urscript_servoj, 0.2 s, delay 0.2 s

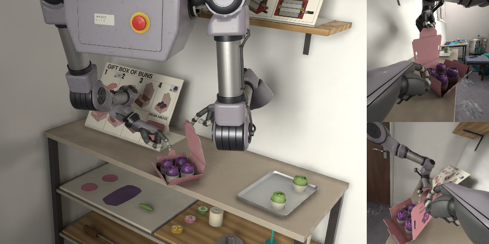R joints -7 7 113 57 -93 -42, 343 -133 179, -24 33 -91, 49 85 17, 0, tips 32 78 94, 26 110 121, 5 40 64, -11 38 58, -27 36 55. L joints 11 -3 68 52 -89 -69, 371 65 51, -38 -33 -86, -33 92 -21, 0, tips 33 -78 95, 26 -110 121, 5 -40 63, -11 -38 58, -27 -36 55. Torso joints 680. Base. Camera -1046 -421 764, 90 24 -36, 28 -96 4
servoj([-0.1143, 0.1191, 1.9803, 1.0013, -1.6168, -0.7415]) # right
rq_move(255) # right
set_thumb([0.032, 0.078, 0.094]) # right
set_index([0.026, 0.110, 0.121]) # right
set_middle([0.005, 0.040, 0.064]) # right
set_ring([-0.011, 0.038, 0.058]) # right
set_little([-0.027, 0.036, 0.055]) # right
servoj([0.1925, -0.0605, 1.1807, 0.9055, -1.5449, -1.2009]) # left
rq_move(255) # left
set_thumb([0.033, -0.078, 0.095]) # left
set_index([0.026, -0.110, 0.121]) # left
set_middle([0.005, -0.040, 0.063]) # left
set_ring([-0.011, -0.038, 0.058]) # left
set_little([-0.027, -0.036, 0.055]) # left
set_torso([0.680])
set_base([0.000, 0.000, 0.0000])

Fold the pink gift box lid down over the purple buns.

servoj([-0.2514, -0.0341, 2.0243, 0.8705, -1.5328, -0.9112]) # right
set_thumb([0.032, 0.078, 0.095]) # right
set_little([-0.027, 0.037, 0.055]) # right
set_thumb([0.033, -0.078, 0.096]) # left
